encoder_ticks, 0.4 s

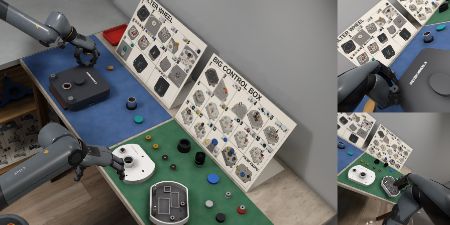R joints 77 120 -63 120 -78 60 -156, 465 -317 1096, 0 0 -100, 100 0 0, 96, tips 17 -13 122, 29 106 123, 6 107 125, -18 107 121. L joints 100 97 -119 116 69 -33 48, 587 369 929, -1 0 -100, -100 6 1, 29, tips 17 -24 124, 26 -69 124, 6 -70 124, -13 -40 67. Torso joints 601. Base. Camera 291 -1117 2180, 30 64 -71, 93 -35 8
2919,3416,1332,3417,1157,2733,277,96,17,-13,122,29,106,123,6,107,125,-18,107,121,3184,3152,699,3365,2832,1675,2594,29,17,-24,124,26,-69,124,6,-70,124,-13,-40,67,601,0,0,2048

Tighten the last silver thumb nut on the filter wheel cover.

2918,3415,1332,3417,1156,2732,278,96,17,-13,122,29,106,124,6,107,125,-18,107,121,3118,3073,783,3393,2661,1352,3173,29,17,-24,123,25,-69,124,6,-69,124,-13,-40,66,601,0,0,2048
